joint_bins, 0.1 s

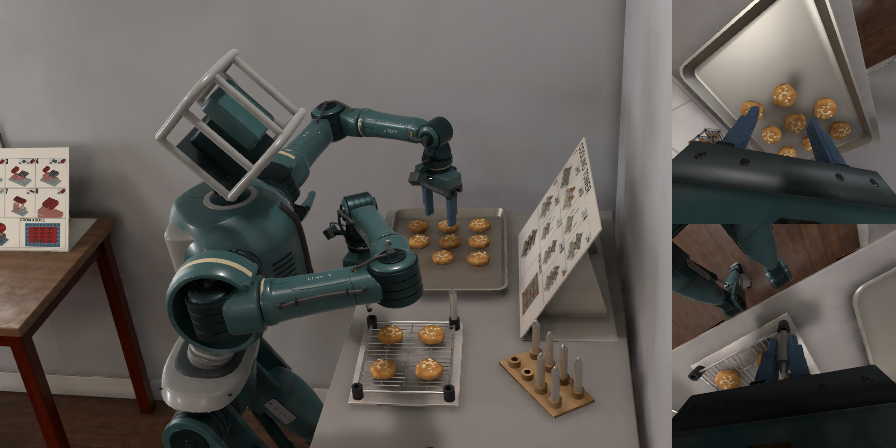R joints 94 -7 -92 107 -87 86 -50, 251 110 91, 0 0 -100, 28 96 0, 14. L joints 105 79 -99 112 -85 94 -102, 389 385 128, 0 0 -100, -71 71 0, 67. Torso joints 362. Base. Camera 539 -1399 1127, -19 85 -49, 98 16 -11

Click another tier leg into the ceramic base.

127 129 127 128 127 127 128 0 128 128 128 128 128 128 128 156 128 128 128 128
